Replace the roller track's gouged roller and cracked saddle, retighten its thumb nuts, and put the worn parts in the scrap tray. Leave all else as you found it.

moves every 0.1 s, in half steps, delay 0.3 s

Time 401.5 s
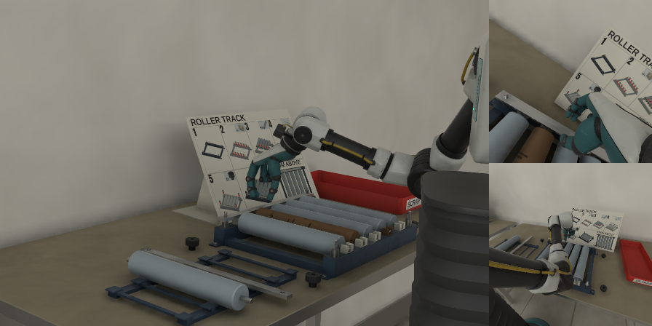C511 R517608703492599490421500561031t515524625i523570625m506570625r490540566l479539559e611581661

R504516499
R504518499
R504520499
R501520498
R501518498
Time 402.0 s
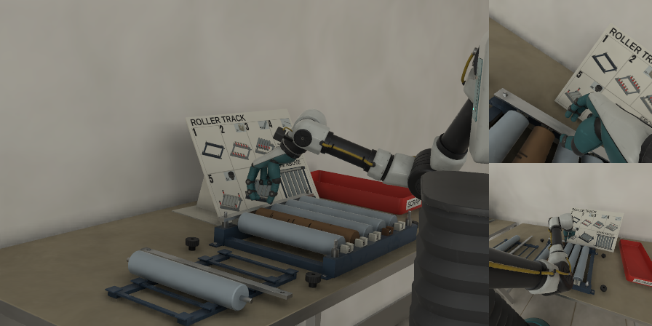C511 R517610703493599490421500561031t515524625i523570625m506570625r490540566l479539559e612581661

R501512498
R502504499
hold
hold
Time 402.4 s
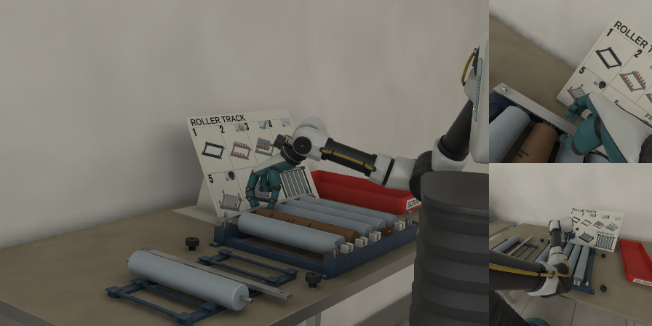C511 R518614703493599490421500561031t515524625i523570625m506570625r490540566l479539559e612582660

R499496498
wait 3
Rt500507500i500496500m500495500
hold
Rt500506500i500496500m500495500
Rt500506500i500496500m500495500
